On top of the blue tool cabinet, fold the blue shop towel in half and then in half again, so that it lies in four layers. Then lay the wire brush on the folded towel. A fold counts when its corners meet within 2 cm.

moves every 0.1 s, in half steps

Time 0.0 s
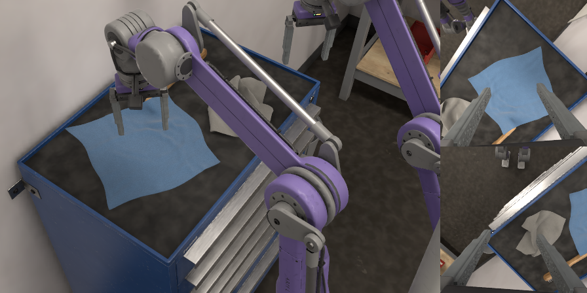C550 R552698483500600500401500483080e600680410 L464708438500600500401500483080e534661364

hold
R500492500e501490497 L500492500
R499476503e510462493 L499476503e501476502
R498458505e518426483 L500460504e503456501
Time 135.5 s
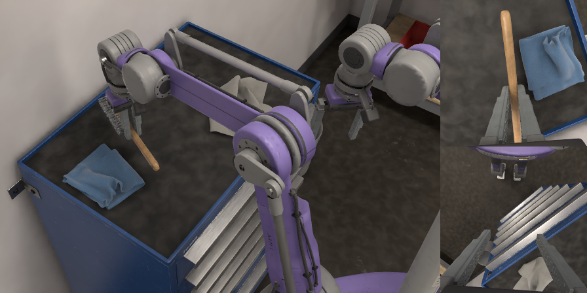C550 R563711436495600503402496483080e640646362 L454733455500600500416500445014e522651379

L487518437500462500500
L488532443500464500500
L489544449500466500500
L491548457500474500500
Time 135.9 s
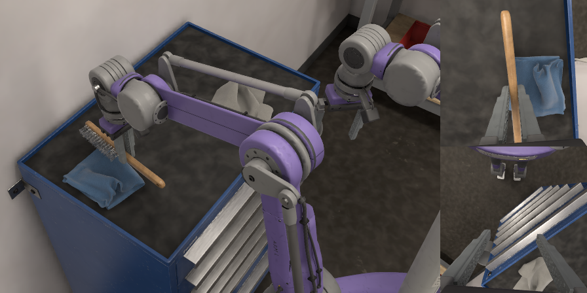C550 R563711436495600503402496483080e640647362 L451740442500600500434500425014e524649375

L493546470500482500500
L496536484498490501500
L500524496
L501512502500500500500
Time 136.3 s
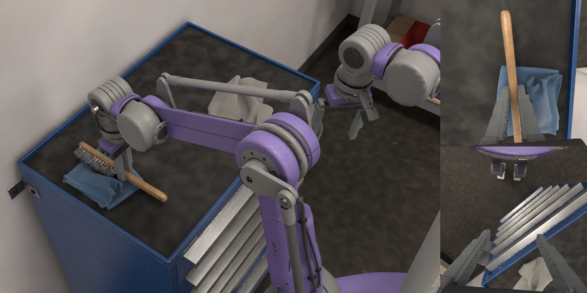C550 R563711436495600503402496483080e640647362 L450748438500600499441500419014e523649375

L501504502
hold
hold
L500500500
L500502500500500500514
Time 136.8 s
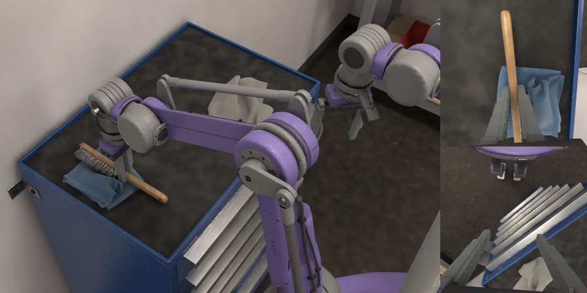C550 R563711436495600503402496483080e640647362 L450749438500600500441500419014e522649375

L500502500500500500504
hold
hold
L500500500500500500508
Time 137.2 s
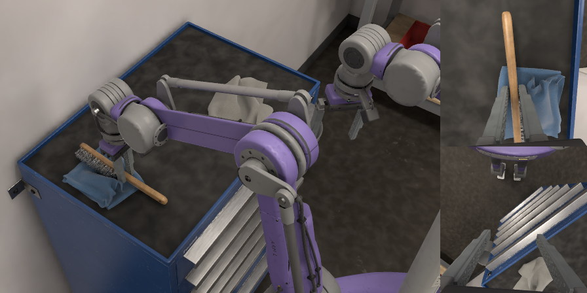C550 R563711436495600503402496483080e640646362 L450749438500600500441500419018e522650375

hold
hold
hold
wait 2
L500496500
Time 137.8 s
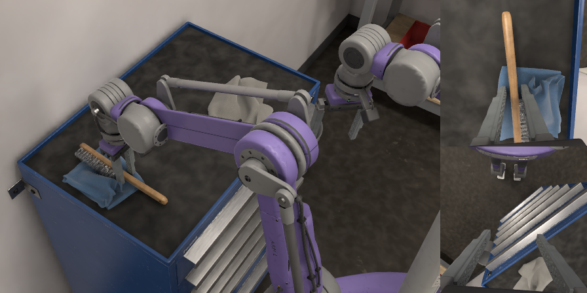C550 R563711436495600503402496483080e640647362 L450749438500600500441500419026e522650375

L500474500
L500450500
L501432497
L502426490500500500519
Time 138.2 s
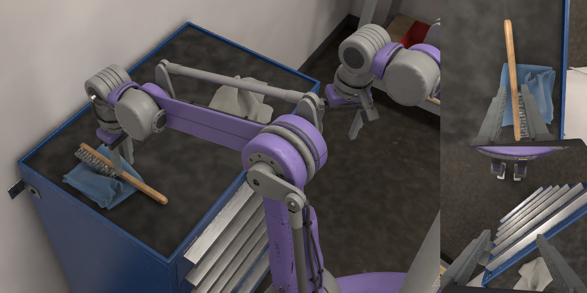C550 R563711436495600503402496483080e640646362 L450738438500600500441500419026e525648373

L506420474
L511418458501500502540
L516418444501500502533
L517422439500500500532
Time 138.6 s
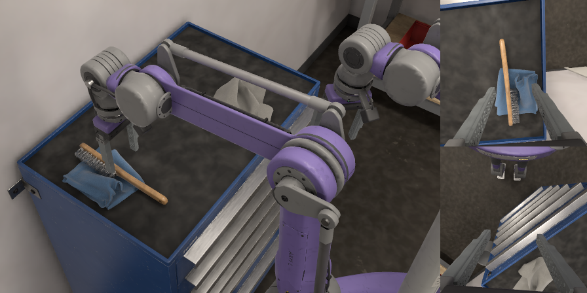C550 R563711436495600503402496483080e640646362 L453720428500600500441500419070e533646365

L516434444
L511452458
L506474477
hold
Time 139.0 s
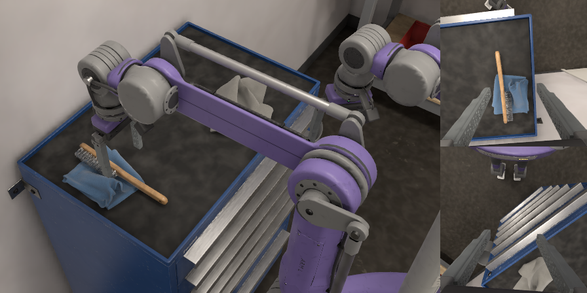C550 R563711436495600503402496483080e640646362 L455711421500600500441500419080e540645360

hold
hold
hold
hold
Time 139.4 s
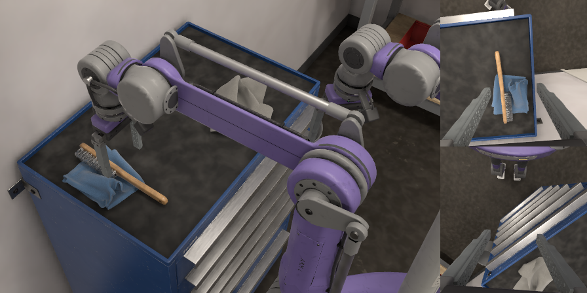C550 R563711436495600503402496483080e640647362 L455711421500600500441500419080e540645360

hold
hold
hold
hold
